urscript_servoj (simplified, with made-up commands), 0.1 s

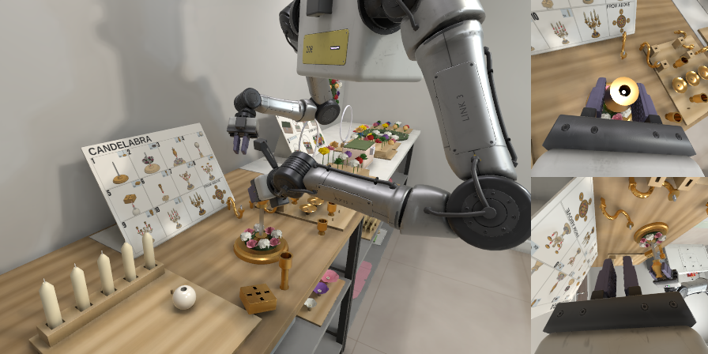R joints -38 23 12 140 52 -79 -49, 222 -255 201, 28 49 -82, -86 50 0, 15. L joints -3 37 -52 124 47 -40 146, 241 21 162, 13 -83 -55, -99 -17 2, 41. Torso joints 535. Base. Camera 484 715 473, -32 -88 -34, -94 33 2
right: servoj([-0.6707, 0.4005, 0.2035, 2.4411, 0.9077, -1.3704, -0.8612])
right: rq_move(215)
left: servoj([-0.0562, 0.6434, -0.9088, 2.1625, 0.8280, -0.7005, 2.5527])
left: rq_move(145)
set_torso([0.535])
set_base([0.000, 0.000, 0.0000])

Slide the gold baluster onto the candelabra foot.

left: servoj([-0.0561, 0.6408, -0.9143, 2.1448, 0.8345, -0.6874, 2.5379])
left: rq_move(166)
set_base([0.000, 0.000, 0.0002])
